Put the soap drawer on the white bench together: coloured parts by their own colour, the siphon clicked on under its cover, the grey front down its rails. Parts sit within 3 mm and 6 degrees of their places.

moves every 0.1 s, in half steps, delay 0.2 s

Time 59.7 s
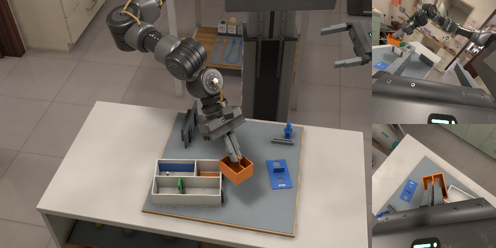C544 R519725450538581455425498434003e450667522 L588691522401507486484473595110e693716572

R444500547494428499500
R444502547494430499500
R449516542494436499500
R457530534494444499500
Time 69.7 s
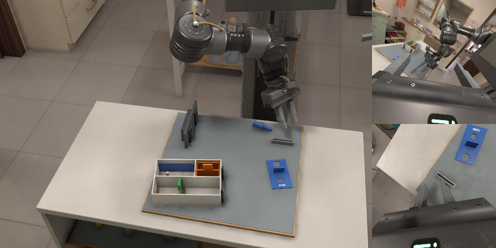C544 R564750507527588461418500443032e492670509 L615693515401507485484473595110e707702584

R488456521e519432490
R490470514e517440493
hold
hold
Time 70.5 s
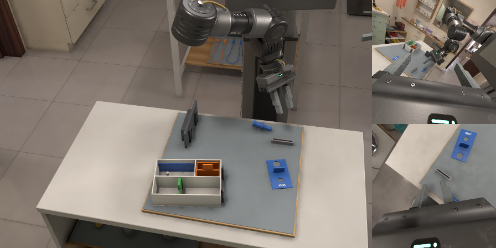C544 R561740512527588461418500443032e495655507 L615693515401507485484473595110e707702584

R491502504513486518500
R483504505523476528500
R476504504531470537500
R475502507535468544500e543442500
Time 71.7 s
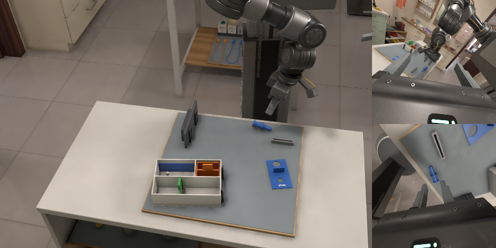C544 R550740514470595511458497409032e519639510 L615694515401507485484473595110e707702584

hold
R496500499500500502500
hold
hold
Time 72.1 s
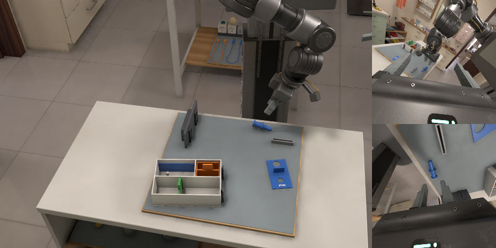C544 R549740514463592515464500407032e526639512 L615693515401507485484473595110e707702584

R504520499
R508544499
R514568499500498500500
R514576497
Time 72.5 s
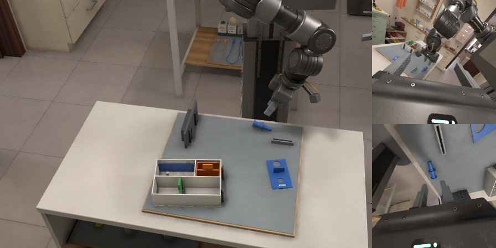C544 R549742514462591515463500407032e527640512 L615693515401507485484473595110e707702584

R506574501
R496564503
R487550504
R487540504
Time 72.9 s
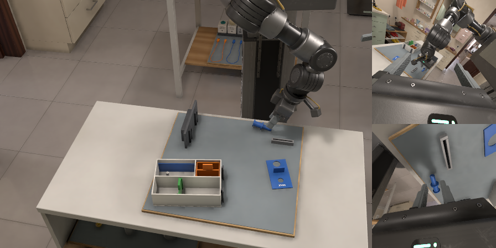C544 R551754514462591515464500407032e532651513 L615694515401507485484473595110e707702584

R489524504
hold
hold
R500498500500500500468
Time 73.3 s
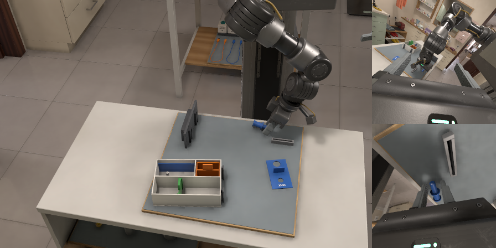C544 R549763515462591515464500407032e531657513 L615693515401507485484473595110e707702584

R500500500
hold
hold
hold
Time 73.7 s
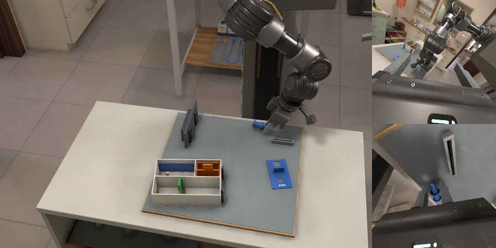C544 R549762515462591515464500407027e531657513 L615693515401507485484473595110e707702584

hold
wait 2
R500476500497504494500
R502452500494508487500
R502428491490514479500
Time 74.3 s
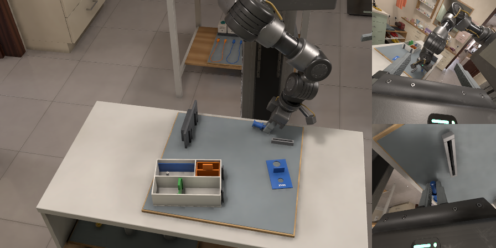C544 R549763515462591515464500407012e531658513 L615693515401507485484473595110e707702584

R501426486487518472500
R498446468484520468500
R494474454482522469500
R492496445482522469500
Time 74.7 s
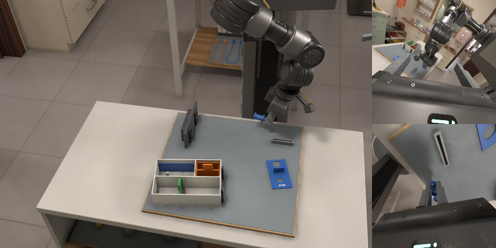C544 R549751513474596511457499410012e519648509 L616693515401507485484473595110e707702584

R491500439480522469500
R489502439480522469500
R489500439480522469500e415510503
R487500439478522469500e418508507
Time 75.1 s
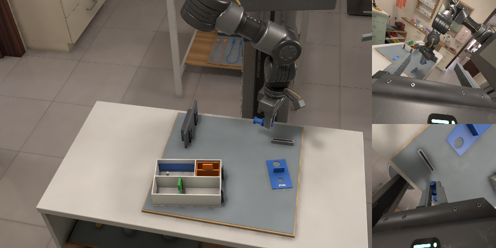C544 R548748505493600503446499416012e501645507 L615693515401507485484473595110e707702584

R488498437475522472500e422514508
R486498437473522472500e425522512 Le496500501
R486498437473522474500
R485502438473522474500
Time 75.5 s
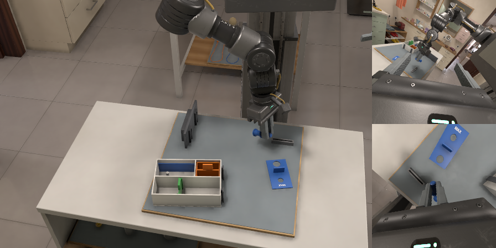C544 R546748493512599489434499425012e485647508 L615694515401507485484473595110e708703584

R486496435473522474500
R486496437471522477500
R486496437467522478500
R485496438468520479500
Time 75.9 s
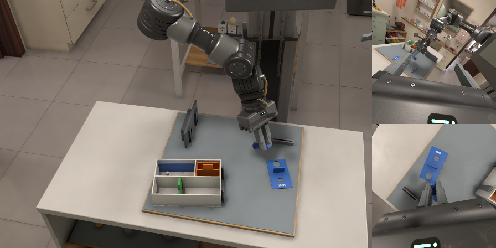C544 R543748480526591467422500437012e472652511 L615693515401507485484473595110e707703584

R482494436466520480500
R483494438468522481500e469544518
R483496440466522482500e477544516
R484494444467522484500
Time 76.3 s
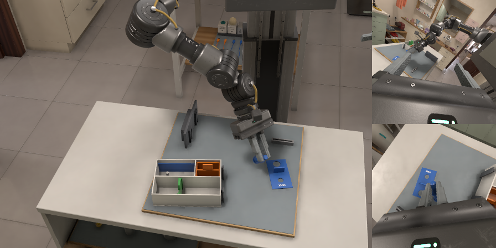C544 R541747469532579448415499447012e463660514 L615693515401507485484473595110e707703584

R485492450465522486500
R487494460465522486500
R490494465463520488500
R490492467463522488500e522562508
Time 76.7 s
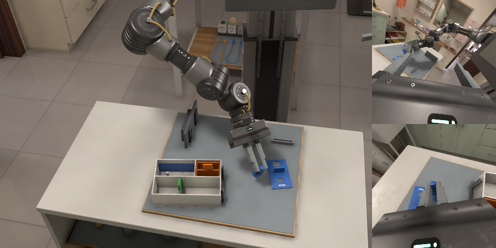C544 R537746456530560426407499462012e460668517 L615693515401507485484473595110e707703584

R492492469464522490500e530576511
R491504475466520490500e537584516
R492514481468516494500e546584516
R494524489475514494500e544580520
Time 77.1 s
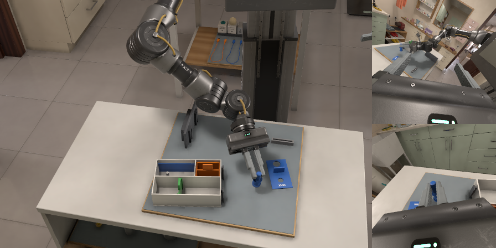C544 R535744450522540411403500476012e463680519 L615693515401507485484473595110e707703584

R499528496481510497500e541574523
R502522500489506498500e528550517
hold
hold
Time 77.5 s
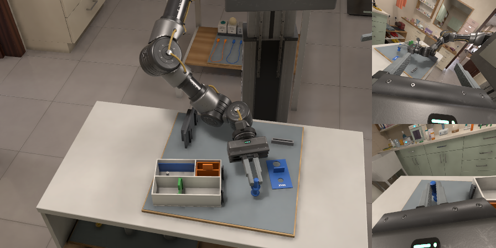C544 R533748447514524404401500486012e470694523 L615693515401507485484473595110e707703584

hold
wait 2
R500502502
R500506500
R500508500
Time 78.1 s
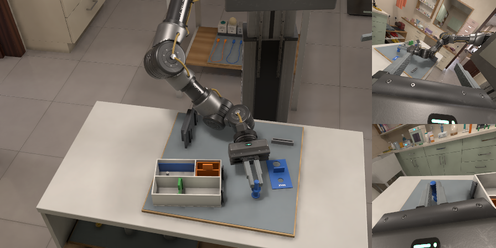C544 R534749447513522403401500487012e472697524 L615693515401507485484473595110e707703584

R500510500
R500510502
R500510500
R500508500
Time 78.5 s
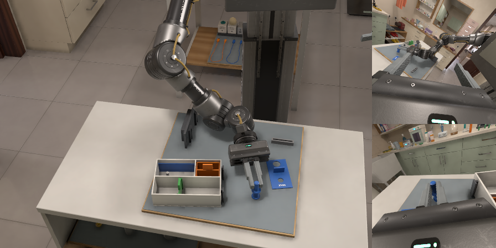C544 R534751447513522403401501487012e472698524 L615693515401507485484473595110e707703584

hold
hold
R500502502500500500519
hold
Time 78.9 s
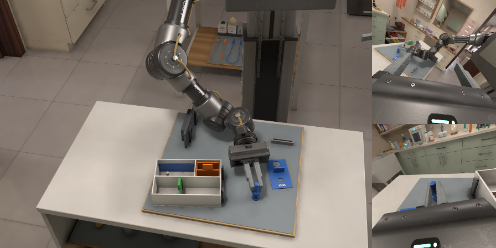C544 R534752447513521403401500487012e473699524 L615693515401507485484473595110e707703584

hold
hold
R498498500
R498496500508498501500
R498492500517498503500
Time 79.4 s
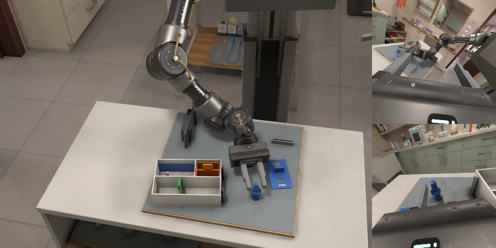C544 R534752447513521403401500487031e473699524 L615693515401507485484473595110e707703584

R498484502525496506500
R499480506534494506500
R499476508538492505500
R498474509540490507500
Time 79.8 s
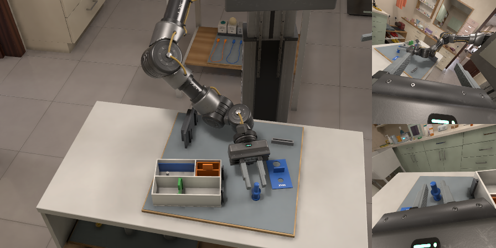C544 R534751447514530406401500486031e468695524 L615693515401507485484473595110e707703584

R496478511536486508500
R494480511534480510500
R492486512533476512500
R490486512531474513500
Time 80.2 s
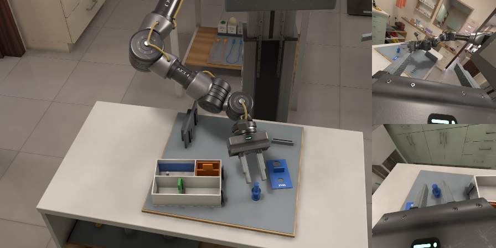C544 R533746449517552416402500479031e458688525 L615693515401507485484473595110e707703584

R490486514531472513500
R490486514531472513500
R490486512531474513500
R490488512528476511500
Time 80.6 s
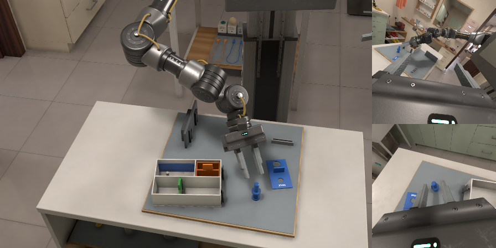C544 R532744451525569432407498463031e455681523 L615693515401507485484473595110e707703584

R492488510524482508500
R495492507517486505500
R499496504
R498498502
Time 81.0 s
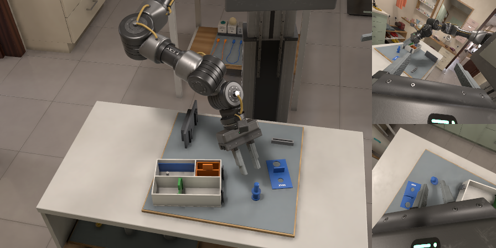C544 R530741453529580448413499450031e457673520 L615693515401507485484473595110e707703584

hold
hold
hold
R506518491500500502500
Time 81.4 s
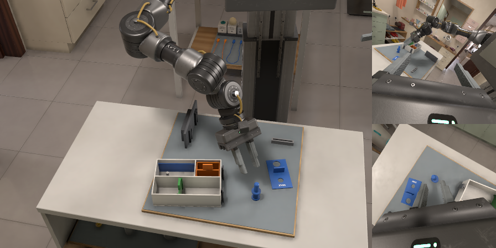C544 R530740454530584454416500446031e457671519 L615693515401507485484473595110e707703584

R513536481
R518548474
R517548472
R516542477
R513536481
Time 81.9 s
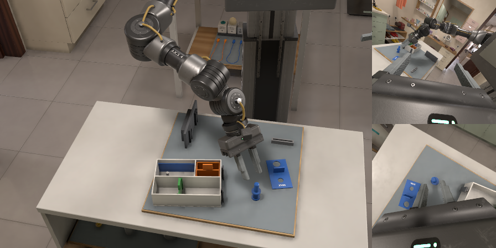C544 R532746451529584454416500446031e461674518 L615693515401507485484473595110e707703584

R508522488
R503508495498500500500
hold
R500500502500500500468
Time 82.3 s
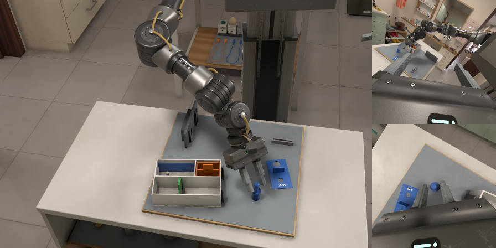C544 R534753447529584454416500446031e467678517 L615693515401507485484473595110e707703584

R498500500500500500500
hold
R500500500
hold
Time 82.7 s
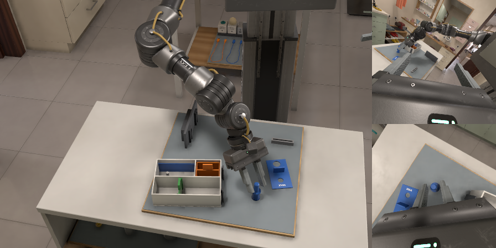C544 R534753447529584454416500446023e467678517 L615693515401507485484473595110e707703584

hold
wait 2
R500478500
R500452500
R500418498
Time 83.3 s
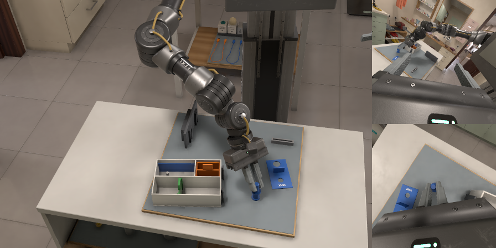C544 R534753447529584454416499446012e467678517 L615693515401507485484473595110e707703584

R494402501
R473398507
R446410516
R415444526e422458531
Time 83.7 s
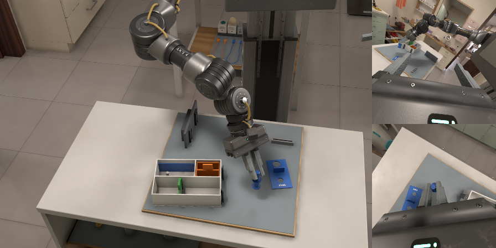C544 R534738447529584453416499446012e465671516 L615693515401507485484473595110e707703584

R396476531
R383496536
R382500534
R384500533
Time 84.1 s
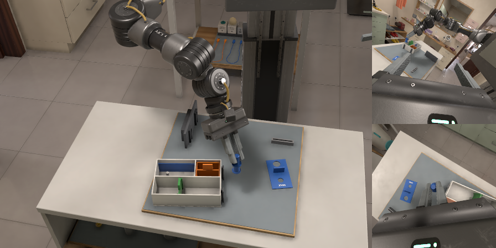C544 R518728452529584454416499446012e452662520 L615693515401507485484473595110e707703584

R386500535
R384500535
R384502535
R388512533
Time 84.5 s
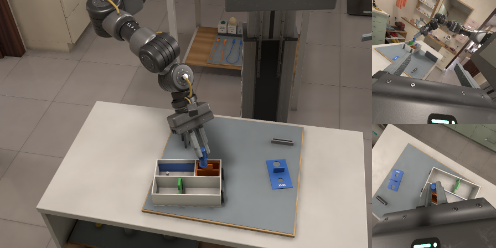C544 R498728458529584454416499446012e435662533 L615693515401507485484473595110e707703584

R398526531
R425550522
R455568512
R483572505
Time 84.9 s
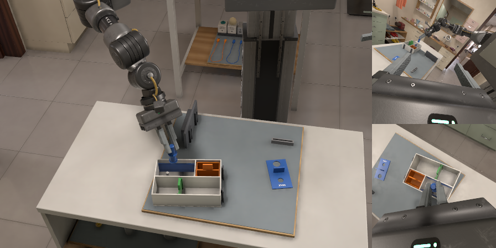C544 R475731465529584454416500446012e423662546 L615693515401507485484473595110e707703584

R494556501e504520499
R500532500
hold
hold
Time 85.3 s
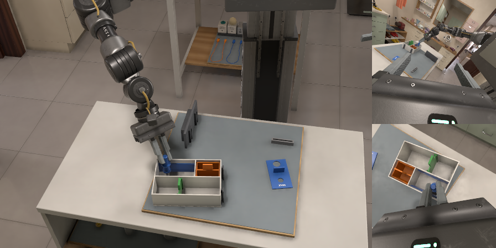C544 R471743466529584454416500446012e421667549 L615694515401507485484473595110e707703584

hold
hold
R500502500
R500506500
R500510500
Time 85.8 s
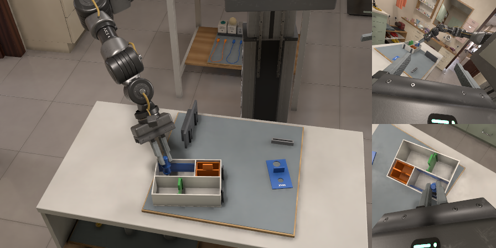C544 R471744466529584454416499446012e421668549 L615693515401507485484473595110e707703584

R500512500
R500512500
R500514502
R500514502
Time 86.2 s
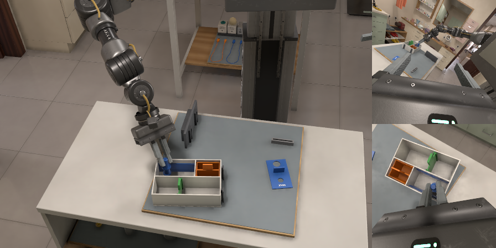C544 R471746466529584454416500446012e422668549 L615693515401507485484473595110e707703584

R500514502
R500512500
R500512500
R502512500
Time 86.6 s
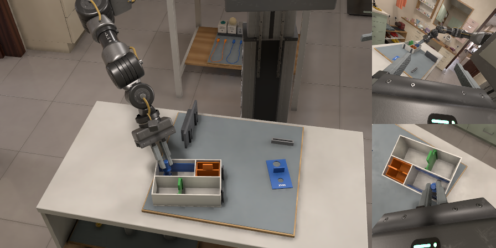C544 R471748466529584454416500446012e422670549 L615693515401507485484473595110e707703584

R502512500
R500512500
R498512502
R500510502
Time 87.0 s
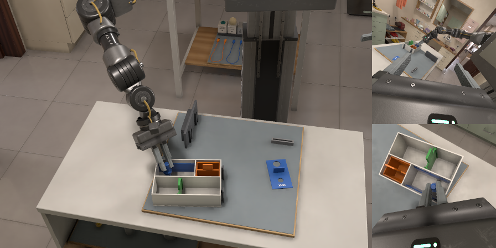C544 R472751466529584454416499446012e423671549 L615693515401507485484473595110e707703584

R500514502502500500500
R500516502
hold
hold
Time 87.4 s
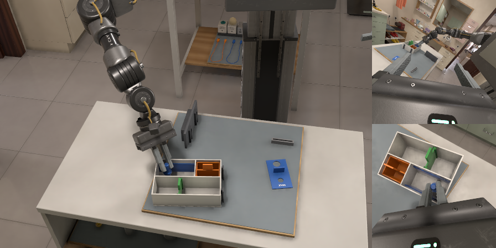C544 R471751466529583453416499446012e423672549 L615693515401507485484473595110e707703584

R500508502
R500502502
R500498502
R500496502
hold
